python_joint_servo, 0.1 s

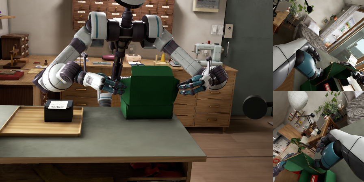R joints 58 42 -20 96 94 -46 42, 809 -184 1028, 1 97 -25, 100 -2 -6, 28, tips 21 34 153, 30 82 155, 5 82 154. L joints 69 38 -32 87 104 -48 31, 836 108 1027, -17 -95 -26, -99 16 5, 28, tips 21 -34 153, 30 -82 155, 6 -82 154. Torso joints 435. Base. Camera 2173 -510 1361, -93 27 -24, 27 96 6
right.servo_j([1.007, 0.727, -0.342, 1.683, 1.632, -0.805, 0.727])
right.gripper.move(0.028)
right.move_thumb(0.021, 0.034, 0.153)
right.move_index(0.030, 0.082, 0.155)
right.move_middle(0.005, 0.082, 0.154)
left.servo_j([1.209, 0.661, -0.564, 1.512, 1.819, -0.844, 0.542])
left.gripper.move(0.028)
left.move_thumb(0.021, -0.034, 0.153)
left.move_index(0.030, -0.082, 0.155)
left.move_middle(0.006, -0.082, 0.154)
torso.move(0.435)
base.move(0.000, 0.000, 0.000)

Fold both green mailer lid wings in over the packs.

right.servo_j([1.040, 0.687, -0.355, 1.646, 1.695, -0.872, 0.645])
right.move_index(0.030, 0.083, 0.154)
right.move_middle(0.006, 0.083, 0.154)
left.servo_j([1.231, 0.620, -0.569, 1.480, 1.862, -0.919, 0.487])
